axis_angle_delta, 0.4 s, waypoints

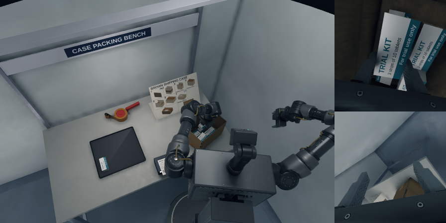R 525 -371 372, 38 0 -93, -93 0 -38, 80. L 587 62 118, 11 13 -99, -67 -73 -17, 46. Base. Camera -330 277 1649, 55 4 -83, 10 -100 2

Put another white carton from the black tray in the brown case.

right position: 0.0 0.0 0.0
left position: 0.5 0.3 -4.5; rotation: -0.22 -0.97 -0.12 0.3; gripper: 3.8
base: 0.0 0.0 0.0
